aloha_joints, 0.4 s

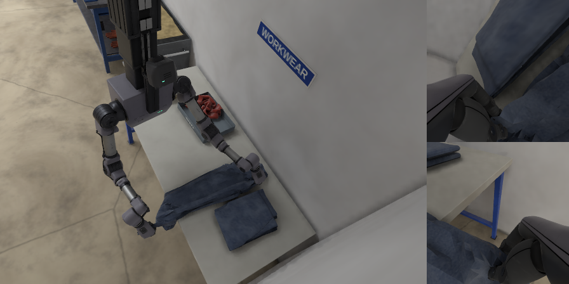R joints 8 10 89 29 -73 13, 495 -255 804, -21 44 -87, 96 -6 -26, 0, tips 14 39 125, 21 51 126, 5 52 126, -11 47 122, -28 49 109. L joints 39 12 48 2 -56 -20, 646 445 854, -12 33 -94, -98 12 17, 0, tips 14 -38 125, 21 -50 126, 5 -51 126, -11 -47 122, -28 -49 110. Torso joints 514. Base. Camera 932 -478 2415, -36 46 -81, 63 76 16
[0.680, 0.217, 0.833, 0.027, -0.982, -0.355, 0.00, 0.014, -0.038, 0.125, 0.021, -0.050, 0.126, 0.005, -0.051, 0.126, -0.011, -0.047, 0.122, -0.028, -0.049, 0.110, 0.146, 0.174, 1.557, 0.511, -1.269, 0.227, 0.00, 0.014, 0.039, 0.125, 0.021, 0.051, 0.126, 0.005, 0.052, 0.126, -0.011, 0.047, 0.122, -0.028, 0.049, 0.109, 0.514, 0.000, 0.000, 0.000]

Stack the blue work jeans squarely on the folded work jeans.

[0.694, 0.210, 0.800, 0.009, -0.970, -0.353, 0.00, 0.020, -0.076, 0.105, 0.019, -0.028, 0.114, 0.005, -0.038, 0.120, -0.011, -0.047, 0.121, -0.029, -0.049, 0.110, 0.146, 0.178, 1.549, 0.523, -1.257, 0.223, 0.00, 0.020, 0.077, 0.105, 0.019, 0.028, 0.115, 0.005, 0.039, 0.120, -0.010, 0.047, 0.122, -0.029, 0.048, 0.109, 0.514, 0.000, 0.000, 0.000]
